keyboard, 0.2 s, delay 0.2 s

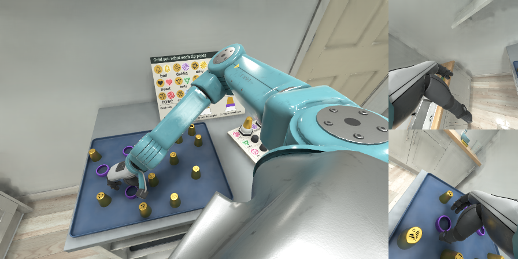R -211 534 256, 1 100 0, -99 1 16, 64, tips 15 7 125, 21 86 126, 4 86 125. L -506 -23 28, 0 100 0, 79 0 -62, 96, tips 15 12 123, 21 -106 124, 4 -106 125. Base. Head -52 46. Camera 1404, 0 72 69, 100 0 0

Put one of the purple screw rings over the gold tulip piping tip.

R> f7
